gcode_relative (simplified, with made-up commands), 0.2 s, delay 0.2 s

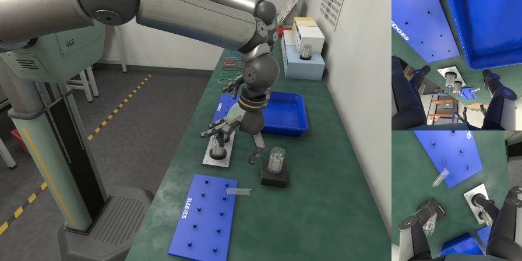R 631 -131 125, -16 2 -99, -91 38 16, 76, tips 0 -48 145, 23 99 132, 0 46 147, -23 102 129. L 643 203 106, -15 -34 -93, 92 -39 0, 105, tips 0 62 145, 23 -102 129, 0 -61 147, -23 -102 129. Base. Camera 664 -664 568, -21 79 -58, 97 24 -3

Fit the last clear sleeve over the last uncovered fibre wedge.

T1 G91 G1 X5.0 Y-10.6 Z-7.8 A1.8 B0.4 C7.9 S76.5
T2 G91 G1 X0.0 Y0.0 Z0.0 A0.0 B0.0 C0.0 S106.0
